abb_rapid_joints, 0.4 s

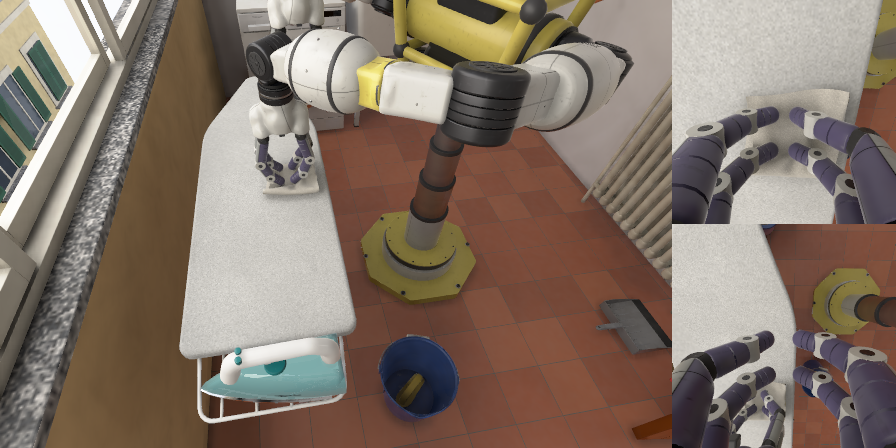R joints 115 48 -87 126 116 -98 -72, 470 -260 1066, 0 -1 -100, -88 47 0, 25, tips 29 -25 234, 29 25 234, -29 25 234, -29 -25 234. L joints 104 5 -100 85 -75 83 -130, 657 -87 905, 1 0 -100, -88 47 -1, 13, tips 29 19 234, 29 -19 234, -29 -20 234, -29 19 234. Torso joints 555. Camera 1046 645 1632, -40 -51 -76, -79 62 0
T_ROB_R: MoveAbsJ [114.6,47.9,-87.0,125.7,115.9,-97.7,-72.3], vmax, fine, tool0;
T_ROB_R: g_MoveTo 24.5;
T_ROB_R: Set_thumb [29.5,-25.3,234.4];
T_ROB_R: Set_index [29.5,24.8,234.5];
T_ROB_R: Set_middle [-29.5,25.4,234.4];
T_ROB_R: Set_ring [-29.5,-25.5,234.3];
T_ROB_L: MoveAbsJ [104.2,5.0,-100.0,84.6,-75.4,82.6,-130.4], vmax, fine, tool0;
T_ROB_L: g_MoveTo 13.0;
T_ROB_L: Set_thumb [29.4,19.2,234.2];
T_ROB_L: Set_index [29.5,-19.4,234.1];
T_ROB_L: Set_middle [-29.5,-20.2,234.4];
T_ROB_L: Set_ring [-29.5,19.4,234.2];
Set_torso [554.6];

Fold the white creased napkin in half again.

T_ROB_R: g_MoveTo 24.4;
T_ROB_R: Set_thumb [29.5,-25.4,234.2];
T_ROB_R: Set_index [29.5,25.0,234.5];
T_ROB_R: Set_middle [-29.5,25.5,234.3];
T_ROB_R: Set_ring [-29.5,-25.8,234.3];
T_ROB_L: MoveAbsJ [105.7,5.4,-98.5,84.2,-73.9,84.6,-131.0], vmax, fine, tool0;
T_ROB_L: g_MoveTo 33.1;
T_ROB_L: Set_thumb [29.4,32.9,234.9];
T_ROB_L: Set_index [29.5,-32.0,234.6];
T_ROB_L: Set_middle [-29.5,-32.8,234.9];
T_ROB_L: Set_ring [-29.5,32.0,234.7];
